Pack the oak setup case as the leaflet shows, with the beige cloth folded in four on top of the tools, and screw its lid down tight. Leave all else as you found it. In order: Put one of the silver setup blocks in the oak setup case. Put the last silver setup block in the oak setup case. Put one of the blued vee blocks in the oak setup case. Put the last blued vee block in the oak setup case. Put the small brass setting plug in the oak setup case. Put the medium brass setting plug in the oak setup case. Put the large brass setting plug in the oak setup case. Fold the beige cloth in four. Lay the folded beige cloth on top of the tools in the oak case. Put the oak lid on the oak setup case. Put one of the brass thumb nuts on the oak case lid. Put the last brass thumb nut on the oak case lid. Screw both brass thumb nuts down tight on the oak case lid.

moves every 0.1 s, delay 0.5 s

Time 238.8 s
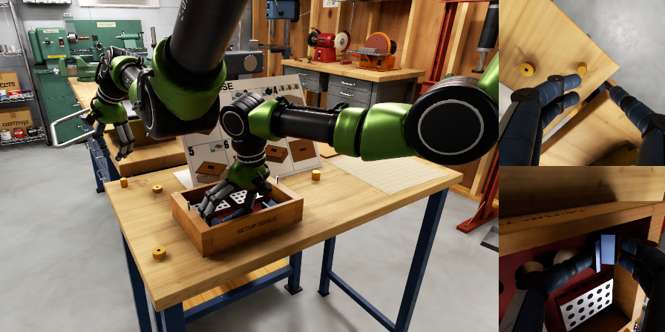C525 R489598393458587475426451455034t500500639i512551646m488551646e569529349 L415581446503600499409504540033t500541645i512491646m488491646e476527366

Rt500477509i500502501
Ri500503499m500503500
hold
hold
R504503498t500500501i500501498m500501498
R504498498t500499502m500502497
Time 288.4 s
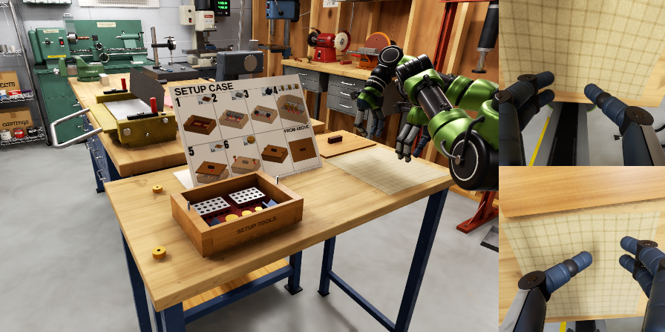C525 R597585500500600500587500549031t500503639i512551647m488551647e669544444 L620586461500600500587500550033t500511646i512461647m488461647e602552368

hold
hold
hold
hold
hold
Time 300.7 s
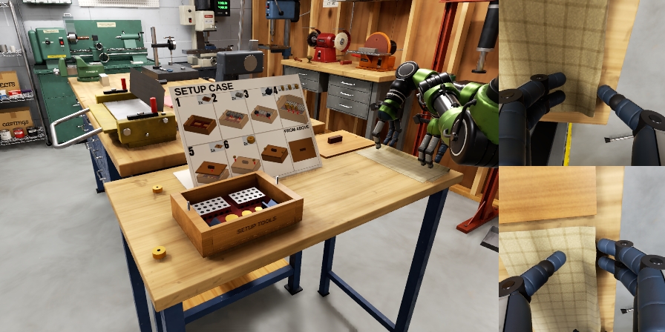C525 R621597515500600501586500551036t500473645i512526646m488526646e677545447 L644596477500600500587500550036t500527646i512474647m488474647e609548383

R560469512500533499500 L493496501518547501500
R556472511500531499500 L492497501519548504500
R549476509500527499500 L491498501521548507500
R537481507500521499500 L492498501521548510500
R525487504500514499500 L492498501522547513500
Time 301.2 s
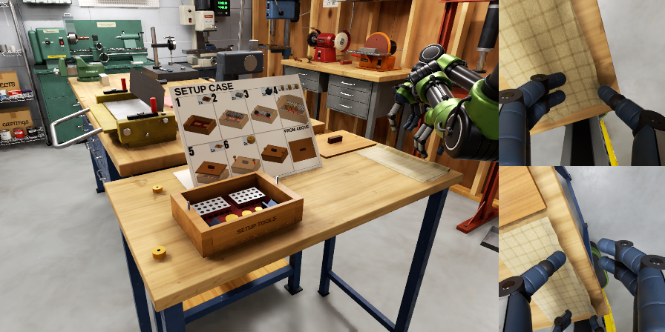C525 R641582519499600500598501518036t500473645i512526646m488526646e685548442 L642591478503599511600498495036t500527646i512474647m488474647e608547387

R512493501 L493497501522545515500
R505496500500503500500 L493497501523543517500
R501498499 L493497501522540519500
L493498501520537521500
L494498501516534521500
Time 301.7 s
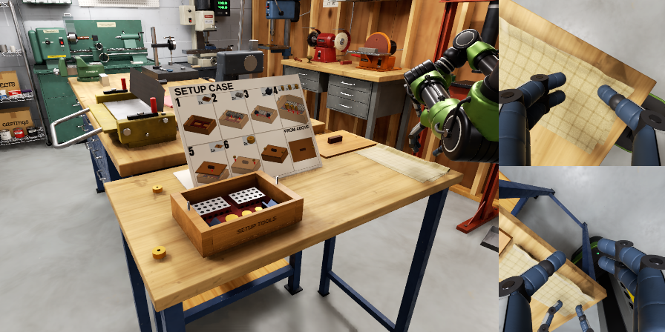C525 R660573523500600500598500480036t500473645i512526646m488526646e691549440 L638590479510592537572519433036t500527646i512474647m488474647e607547386

L494499501512531522500
L494498502509529522500
L495497502506528522500
L495497502505527522500
L495497502504528522500
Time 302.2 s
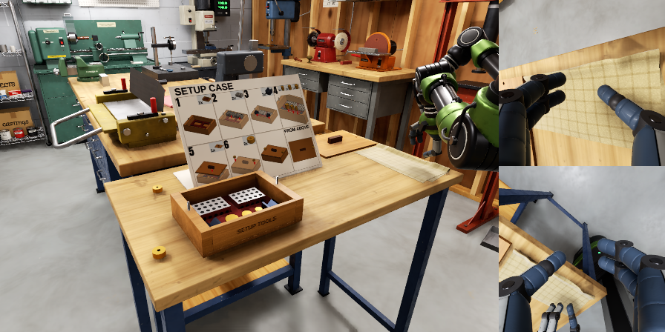C525 R662572523500600500597500478036t500473645i512526646m488526646e691549440 L636589481515581557514555418036t500527646i512474647m488474647e607549380

L495497502501530524500
L495496502497532525500
L494496503494535527500
L493496503492538527500
L493496504491541527500
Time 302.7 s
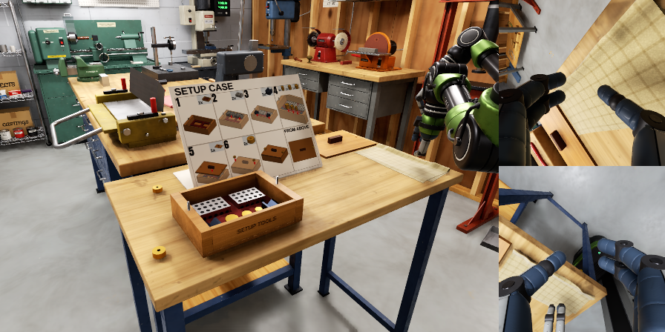C525 R662572523500600500597500478036t500473645i512526646m488526646e691549440 L633589482515579559461560430036t500527646i512474647m488474647e609549379

L493496503490543526500
L492496503489545524500
L492497503488546522500
L492497504487547520500
L492496505487548517500
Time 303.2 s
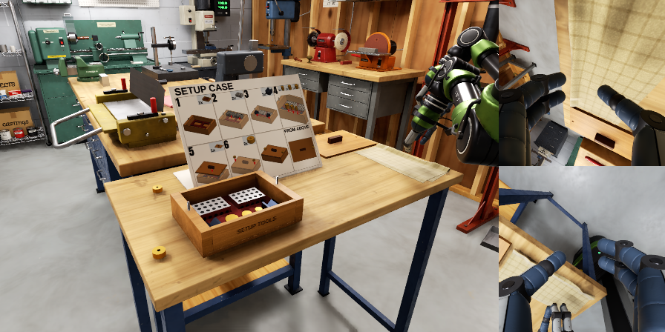C525 R662572523500600500597500478036t500473645i512526646m488526646e691549440 L630587484511588546412531463036t500527646i512474647m488474647e612547384

L492496505487549514500
L492497504487548512500
L492497503488545509500
L493497502489540506500
L494497502491531504500
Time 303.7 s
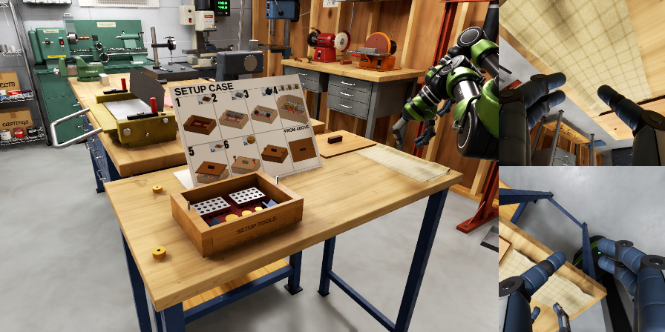C525 R662572523500600500597500478036t500473645i512526646m488526646e691549440 L627586486505597523404499528036t500527646i512474647m488474647e613546387

L496498501494522502500
L498499500497512501500
hold
hold
hold
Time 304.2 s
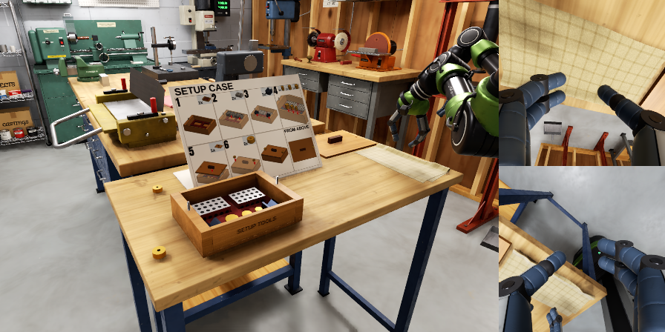C525 R662572523500600500597500478036t500473645i512526646m488526646e691549440 L624585487501600503440498580036t500527646i512474647m488474647e612545389

L500509499500500500500t500502500i500498500m500499500
L499519499500501500500t500504500i500496500m500496500
L500529499
L500532499500501499500
L500530498m500499500
L500524498
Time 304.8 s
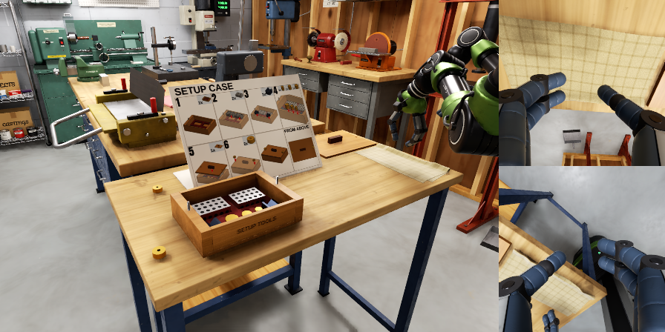C525 R662572523500600500597500478036t500473645i512526646m488526646e691549440 L623585488500600500449500586036t500527646i512474647m488474647e611545390

L500515498500500500500
hold
hold
hold
hold
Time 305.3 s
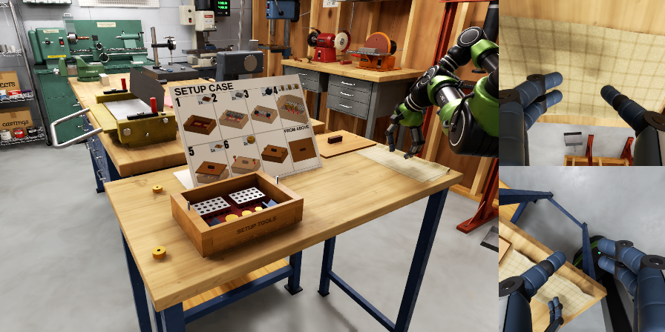C525 R662572523500600500597500478036t500473645i512526646m488526646e691549440 L623598488500600500450501587044t500531646i512470647m488470647e611546389

L499501499
L499502499
L499503499
L500503499
hold
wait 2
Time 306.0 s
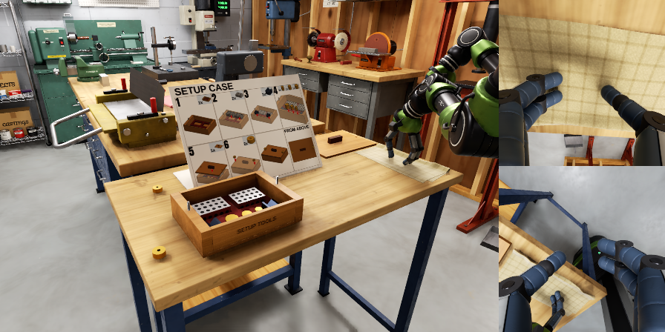C525 R662572523500600500597500478036t500473645i512526646m488526646e691549440 L623601488500600499450501587044t500531646i512470647m488470647e611546389

Lt500495500i500505500m500505500
hold
L500503498
Lt500495500i500505500m500505500
Lt500495500i500505500m500505500
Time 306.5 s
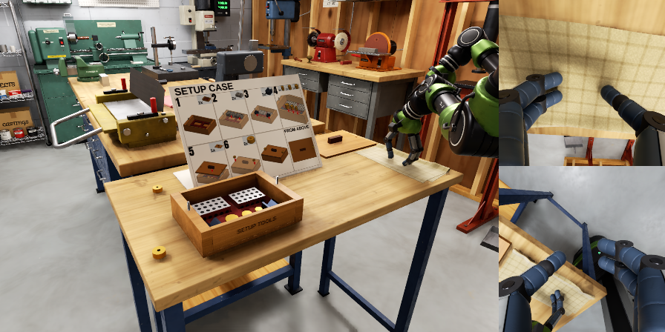C525 R662572523500600500597500478036t500473645i512526646m488526646e691549440 L623601488500600500450500587044t500531645i512470647m488470646e611546389

Li500505500
L499502498t500496500i500505500m500505500
Lt500496500i500504500m500504500
L499503498t500496500i500504500m500504500
Lt500496500i500504500m500504500
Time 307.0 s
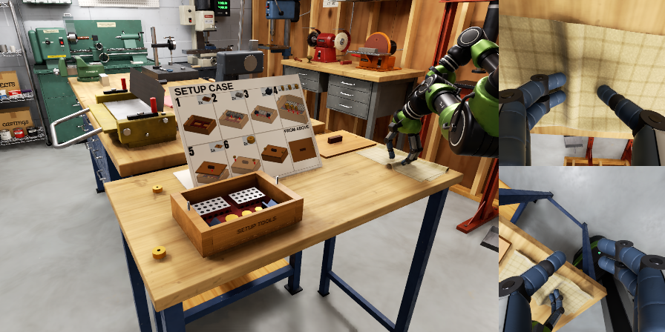C525 R662572523500600500597500478036t500473645i512526646m488526646e691549440 L623601488500600500450500587032t500525645i512476646m488476646e611546389

Lt500496500i500504500m500504500
Lt500496500i500504500m500504500
Lt500496500i500504500m500504500
Lt500496500i500504500m500504500
Lt500496501i500504501m500504501
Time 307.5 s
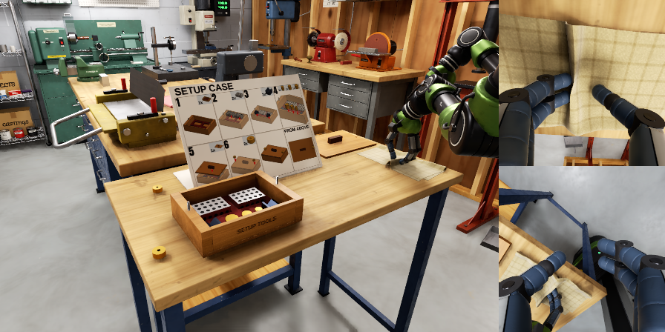C525 R662572523500600500597500478036t500473645i512526646m488526646e691549440 L623601488500600500450500587021t500519645i512481646m488481646e611546389

Lt500496501i500504501m500504501
Lt500496500i500504500m500504500
L500503498t500495500i500505500m500505500
Lt500495500i500505500m500505500
Lt500495500i500505500m500505500
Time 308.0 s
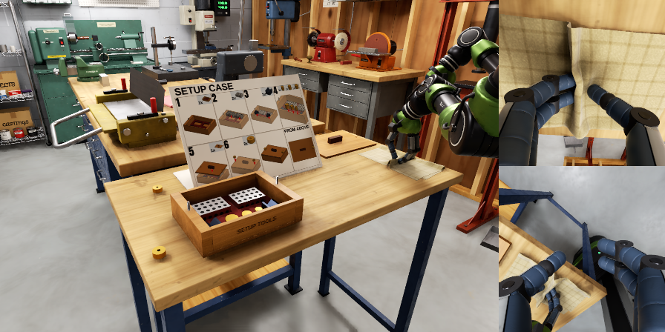C525 R662572523500600500597500478036t500473645i512526646m488526646e691549440 L623601488500600500450500587010t500514645i512486646m488487646e611546389

Lt500495500i500505500m500505500
Lt500499500i500506500m500506500
Li500507499m500506499
Li500502499m500507499
Lt500493498i500504498m500504498
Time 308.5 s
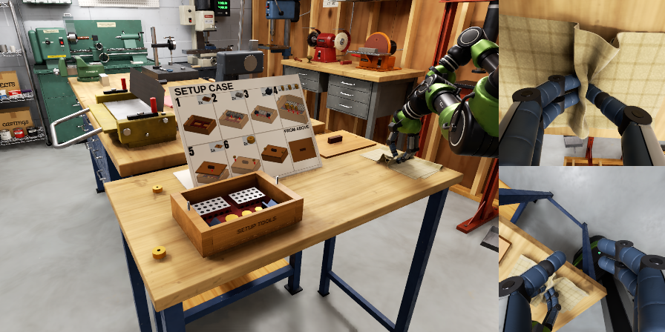C525 R662572523500600500597500478036t500473645i512526646m488526646e691549440 L623601488500600500450500587001t500509646i512491647m488491647e611546389

Lt500490496i500507497m500506497
Lt500488495i500508496m500507496
hold
L500502497i500508497
L500497497
L500489497
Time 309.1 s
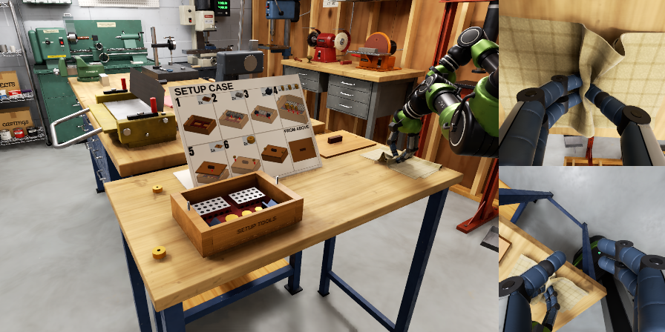C525 R662572523500600500597500478036t500473645i512526646m488526646e691549440 L623601488500600500450500587000t500509647i512493647m488494648e611546389

L500477498
L500466499
L499459499
L499457499
L499456499
L500455499
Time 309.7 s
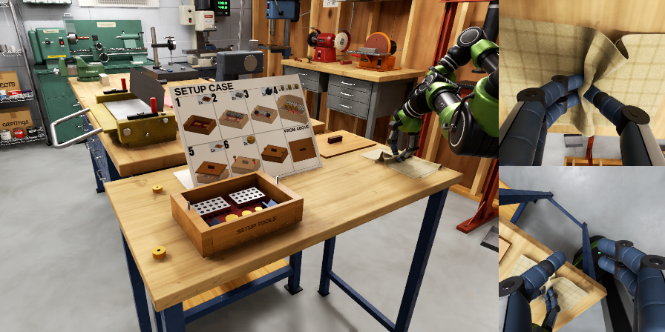C525 R662572523500600500597500478036t500473645i512526646m488526646e691549440 L623598488500600500450501587000t500508646i512494647m488494647e611546389

L500457499
L500460498
L500467498
L500475498
L500485498
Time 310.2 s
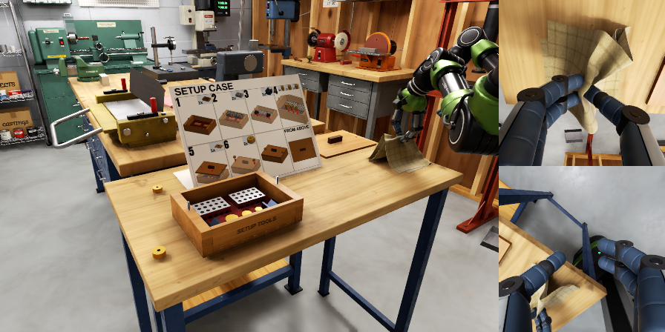C525 R662572523500600500597500478036t500473645i512526646m488526646e691549440 L623580488500600500450500587000t500508646i512494647m488494647e612545391

hold
hold
hold
hold
hold
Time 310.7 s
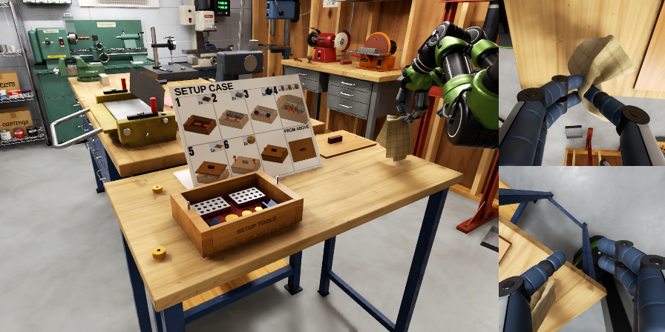C525 R662572523500600500597500478036t500473645i512526646m488526646e691549440 L623567488500600500450500587000t500508646i512494647m488494647e612543395

hold
hold
hold
hold
hold
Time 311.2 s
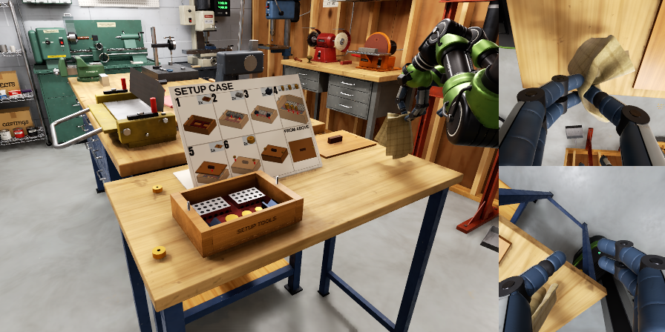C525 R662572523500600500597500478036t500473645i512526646m488526646e691549440 L623566488500600499450501587000t500508646i512494647m488494647e613543395

hold
hold
hold
hold
hold
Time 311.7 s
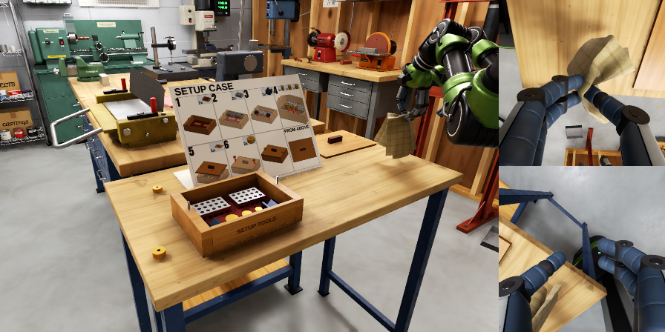C525 R662572523500600500597500478036t500473645i512526646m488526646e691549440 L623566488500600499450501587000t500508646i512494647m488494647e613543395

hold
hold
hold
hold
hold
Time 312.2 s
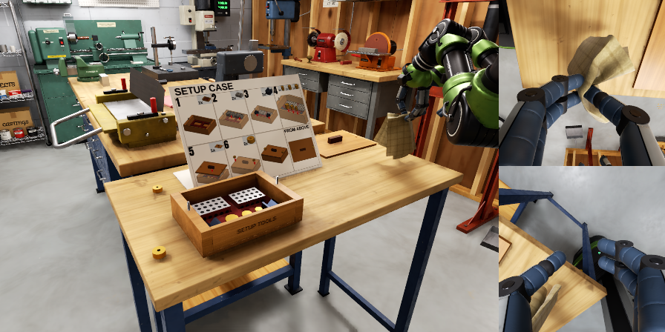C525 R662572523500600500597500478036t500473645i512526646m488526646e691549440 L623566488500600499450501587000t500508646i512494647m488494647e613543395

hold
hold
hold
hold
R496500499503494500500 L495492493501497500500
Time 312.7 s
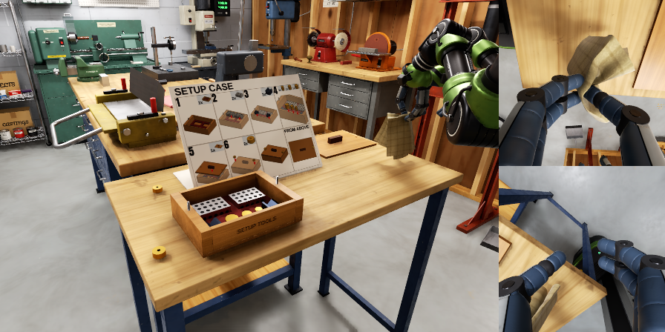C525 R662572523500600500597500478036t500473645i512526646m488526646e691549440 L623566488500600499450501587000t500508646i512494647m488494647e613543395

R492500499507486501500 L490483487502494500500
R487501499512475502500 L480472478502490500500
R483500498516466502500 L472465470503487499500
R479500498519458501500 L465463464503484499500
R476501499522454499500 L460464460503483499500
R474502499524453497500 L458470457502482500500
R475503498526453495500 L456475455503482500500
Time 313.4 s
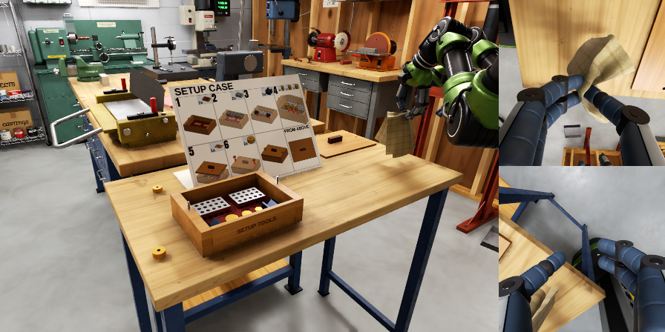C525 R660572523499600504599501487036t500473645i512526646m488526646e691549439 L621563485500600501446499584000t500508646i512494647m488494647e612544393

R475503498528453493500 L455483453503482500500
R475502498529454491500 L454489452503482500500
R475502498529455489500 L453495451502483500500
R475502498529457486500 L452498451502483501500
R475502499527460484500 L451500451501483501500
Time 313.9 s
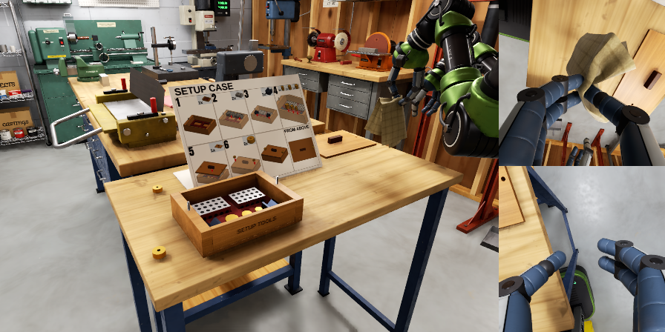C525 R652573524491595529590496543036t500473645i512526646m488526646e690550436 L607549472501600506430497571000t500508646i512494647m488494647e608546388

R476502500525463483500 L451500453500483501500
R479502500522466482500 L450500455499483501500
R481503500519470482500 L449500457499483501500
R483502500516473482500 L448501460499483501500
R483501500513475482500 L447501462499483501500
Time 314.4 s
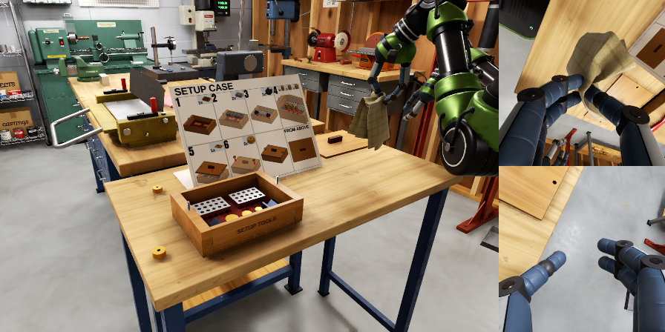C525 R640574524473578557536454581036t500473645i512526646m488526646e689551430 L585545451499599511413494548000t500508646i512494647m488494647e601551373

R484501500510476481500 L445500464499483501500
R483501501508476481500 L444499464499483501500
R483501502508476480500 L443499467498483500500
R483501502508475479500 L442499470498483500500
R482500502507472477500 L441499473498483499500
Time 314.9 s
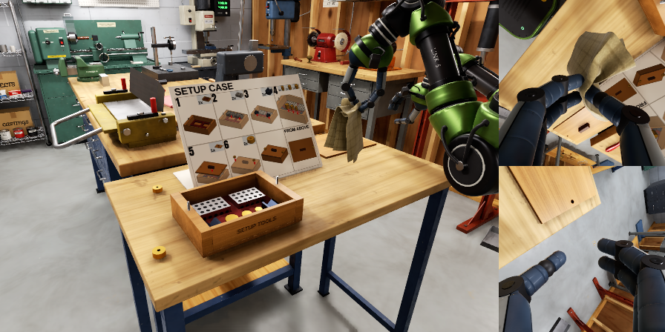C525 R630575525464569563482428568036t500473645i512526646m488526646e686551430 L563545432497599510403494525000t500508646i512494647m488494647e599552364

R481501501506469475500 L440499473498483499500
R479501501506466473500 L440499474498483499500
R477501501506463472500 L439499474498483499500
R475501502505460472500 L438501476498483499500
R474501502505457472500 L437503476498483499500
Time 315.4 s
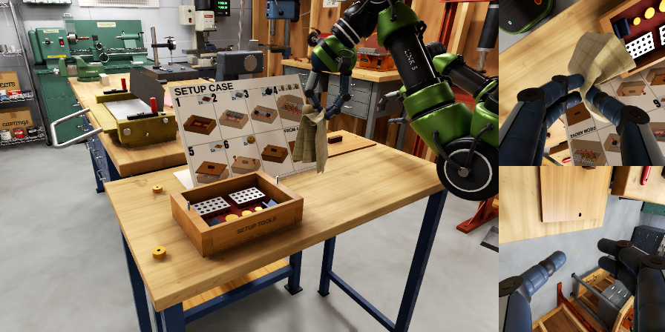C525 R624576526462572559444432547036t500473645i512526646m488526646e681550433 L541545420495600508400495503000t500508646i512494647m488494647e595552365

R474501502504455473500 L438504475498483498500
R475501502504453473500 L439505473498484498500
R475502502503452475500 L441505474499484499500
R474502502502451476500 L444506476499485499500
R475502502501451478500 L454505482499487499500
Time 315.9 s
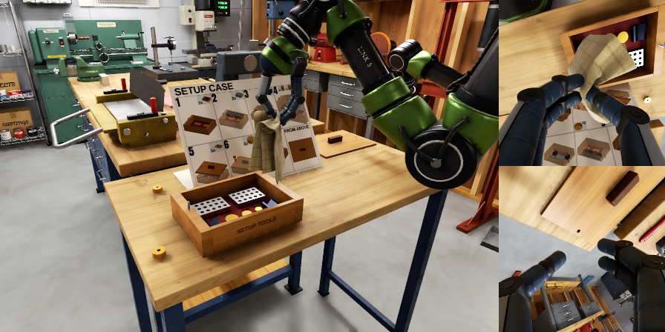C525 R613577527466583544407464496036t500473645i512526646m488526646e671545440 L512545409497600504403498475000t500508646i512494647m488494647e578548372

R475501502500451480500 L465504487499490500500
R475501502499451482500 L480502493
R475501502498451483500
R475502502496450484500 L499499499
R476502502495450486500
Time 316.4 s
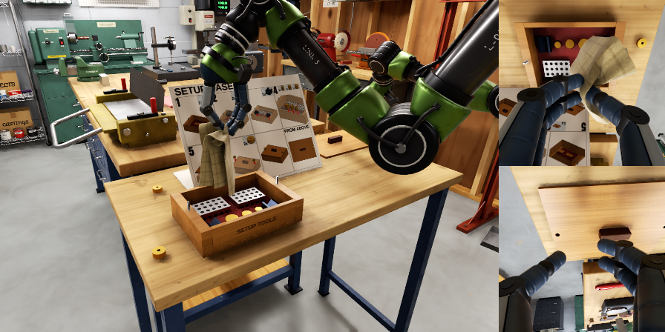C525 R601579528476594526427500432036t500473645i512526646m488526646e663542444 L486548398500600501412501453000t500508646i512494647m488494647e562542374

R477501503494452488500
R479501503494456490500 L501499500500500500500
R484500502495465493500
R489499501496474496500
R495499500498485498500
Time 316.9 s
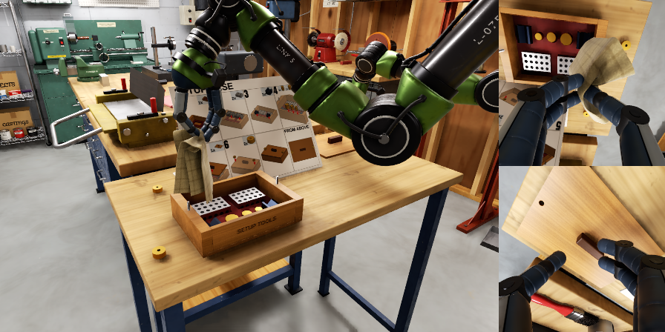C525 R590580529491599508494508400036t500473645i512526646m488526646e657537449 L478549396500600501415500447000t500508646i512494647m488494647e559540374

R499499500
hold
R501499500
hold
hold
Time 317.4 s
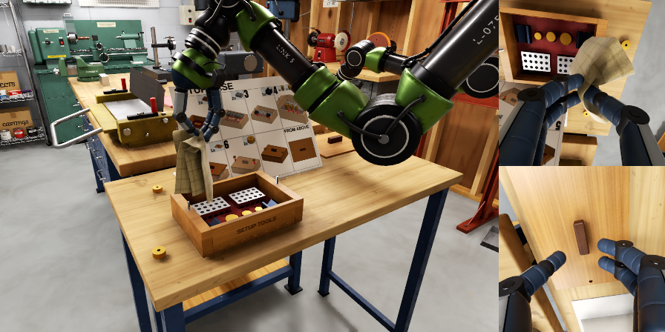C525 R582581530502600498546498411036t500473645i512526646m488526646e652531455 L478549396500600501415500447000t500508646i512494647m488494647e559540374

hold
R502499500 L503498500
R503499500 L504498501
hold
hold
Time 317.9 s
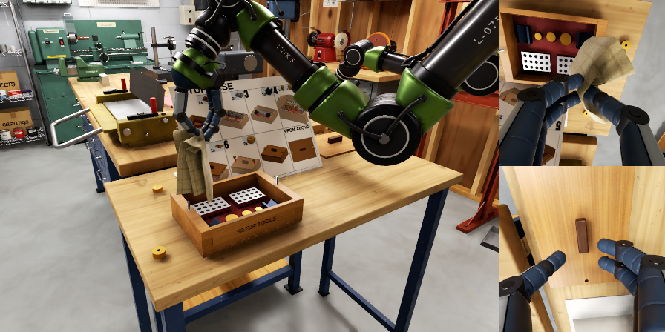C525 R582581530503600498551497414036t500473645i512526646m488526646e651530456 L478549396500600501415500447000t500508646i512494647m488494647e559540374

hold
hold
hold
hold
hold
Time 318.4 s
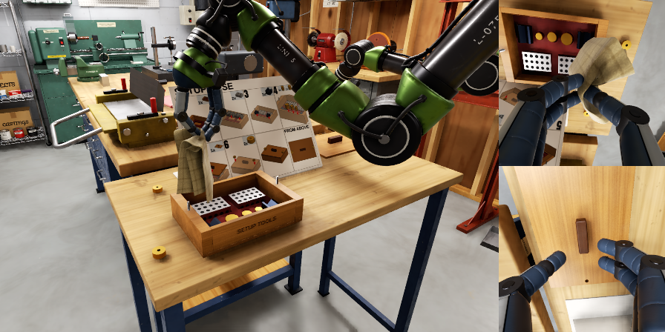C525 R582580530502600498551497414036t500473645i512526646m488526646e652530456 L479549397500600501415500447000t500508646i512494647m488494647e559540374

hold
hold
hold
hold
L501508500
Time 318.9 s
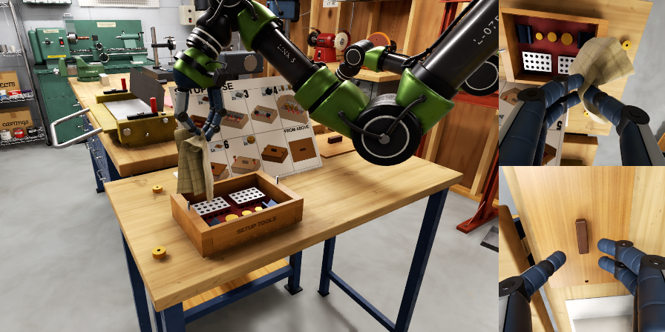C525 R582580530502600498551497414036t500473645i512526646m488526646e652530456 L479549397500600501415500447000t500508646i512494647m488494647e559540374

L501517501
L501527501
L501531501
L503533501500501500500
L505531502
L510527505
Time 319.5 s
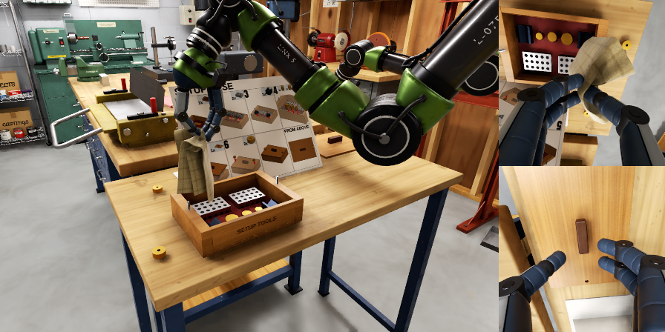C525 R582580530502600498551497414036t500473645i512526646m488526646e652530456 L479550397500600501415500447000t500508646i512494647m488494647e560540374

L514522508
L518518511
L521515513
L522514514
L521513513
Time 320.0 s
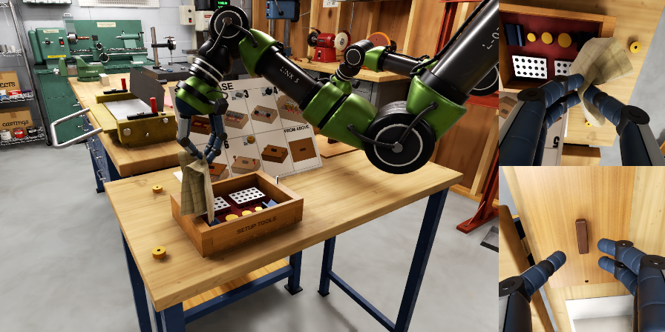C525 R582580530502600498551497414036t500473645i512526646m488526646e652530456 L479564397500600500415501448000t500508646i512494647m488494647e566544372

L521515512
L520517511
L520519511
L519519511
L519519511
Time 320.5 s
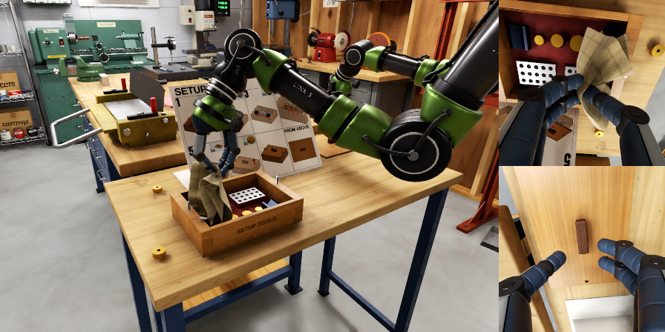C525 R582580530502600498551497414036t500473645i512526646m488526646e652530456 L487572403500600501415500448000t500508646i512494647m488494647e573547371

L519519511
L518520511
L517521511
L515520509
L513518506
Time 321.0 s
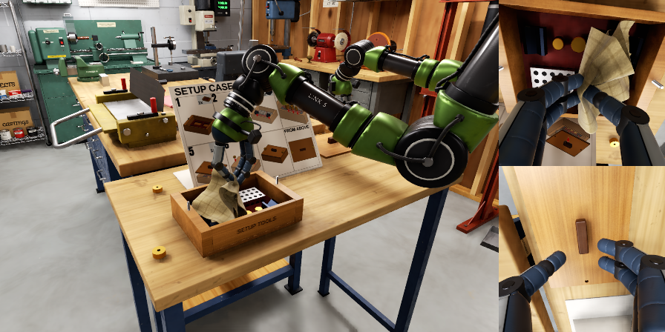C525 R582580530502600498551497414036t500473645i512526646m488526646e652530456 L495580407500600500415500448000t500508646i512494647m488494647e579549370

L509511503
L505505501
hold
hold
L501499500
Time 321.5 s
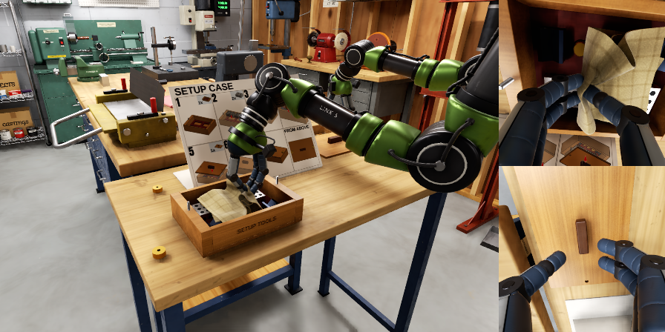C525 R582580530502600498551497414036t500473645i512526646m488526646e652530456 L502589412500600500415500448000t500508646i512494647m488494647e584550368

Lt500491496i500507497
Lt500496497i500502498m500502498
Lt500506499i500492499m500493499
Lt500513500i500486500m500486500
Lt500515500i500485500m500485500
Lt500510500i500490500m500490500
Lt500504500i500496500
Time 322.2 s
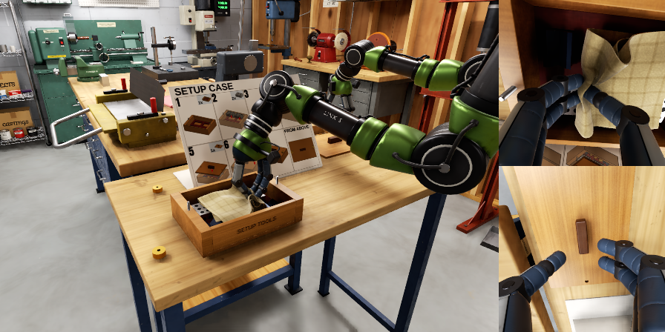C525 R582581530502600498551497414036t500473645i512526646m488526646e652530456 L503591413500600501415500448000t500508646i512494647m488494647e585550368

Lm500499500
hold
L502499500
L503498501
L504491502
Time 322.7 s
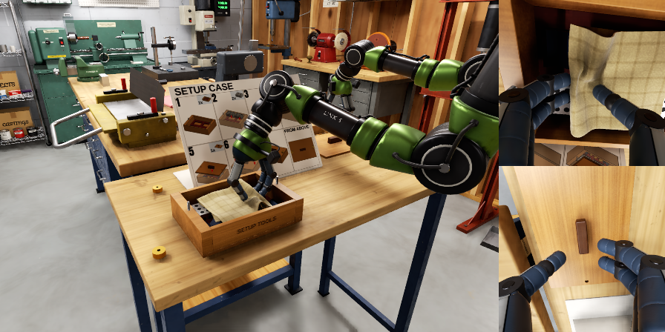C525 R582580530502600498551497414036t500473645i512526646m488526646e652530456 L503591413500600501415500448025t500522645i512479647m488480646e585550368

L506482502
L506470503
L506462504
L506463503
L505471502
L504483500
hold
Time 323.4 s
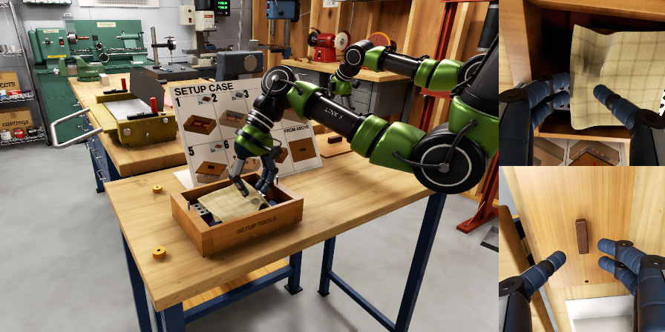C525 R582581530502600498551497414036t500473645i512526646m488526646e652530456 L505586414500600501415500448026t500522645i512479647m488479646e585550369

hold
hold
hold
R501506499t500502500i500499500m500499500
R501514499t500508498i500494499m500494499
